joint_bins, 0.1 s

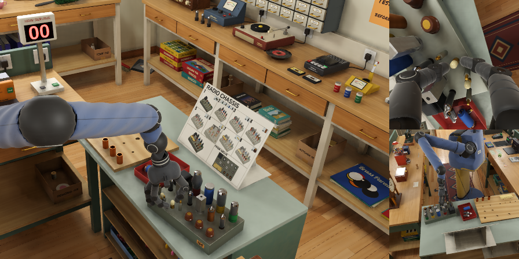R joints 51 139 -77 121 -55 5 -22, 157 -875 81, 8 -22 -97, -21 95 -24, 44, tips 0 -20 175, 15 21 177, -15 72 178. Torso joints 605. Base. Camera -1025 -982 1127, 85 3 -53, 8 -99 6

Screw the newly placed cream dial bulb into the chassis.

128 128 128 128 128 128 128 76 128 127 129 128 128 128 128 128 128 128 128 128 128
